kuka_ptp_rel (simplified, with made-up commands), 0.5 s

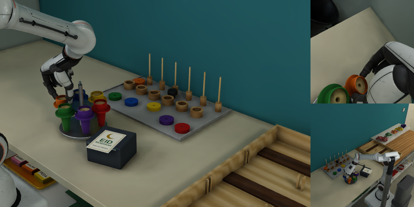R joints -5 -7 124 25 74 -137, 449 175 115, 18 5 -98, -10 99 3, 26, tips 21 34 176, 21 100 178, 9 64 89, -14 61 79, -31 59 73. Torso joints 426. Base. Camera -351 -1011 779, 66 61 -44, 68 -73 0

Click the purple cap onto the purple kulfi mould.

GRIP(30.3)
SET_thumb({thumb_x -0.1, thumb_y -2.7, thumb_z 0.0})
SET_index({index_x 0.0, index_y 2.3, index_z 0.0})
SET_middle({middle_x 0.0, middle_y -3.4, middle_z 12.9})
SET_ring({ring_x 0.3, ring_y -2.5, ring_z 7.9})
SET_little({little_x -0.1, little_y -1.7, little_z 4.7})
